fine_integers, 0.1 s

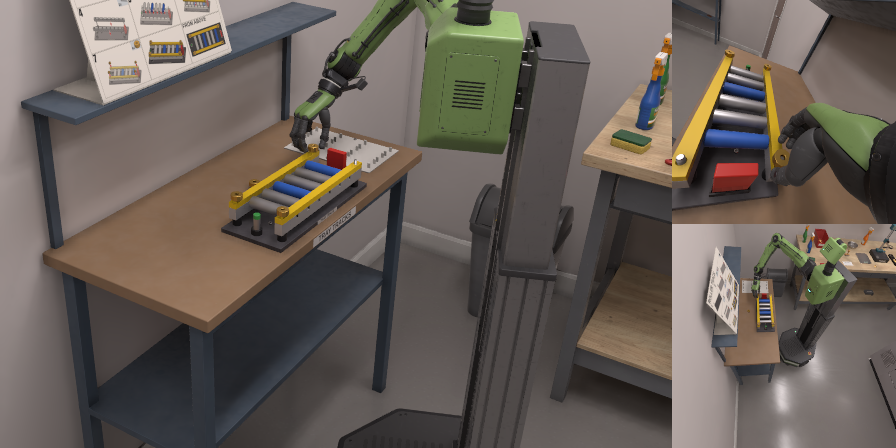R 391 -390 87, -5 15 -99, 76 65 6, 38, tips 15 20 125, 24 73 125, 6 73 125, -10 40 66. Base. Camera 129 1562 964, 8 -87 -49, -99 -13 5
39112,-39014,8749,-12601,-27510,-1727,3821,1479,2017,12458,2365,7341,12500,610,7336,12533,-1000,4010,6555,0,0,0

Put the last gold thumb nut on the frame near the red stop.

39098,-39002,9095,-12323,-27545,-1877,3823,1512,2048,12463,2362,7349,12497,552,7364,12577,-996,3993,6602,2,0,-4
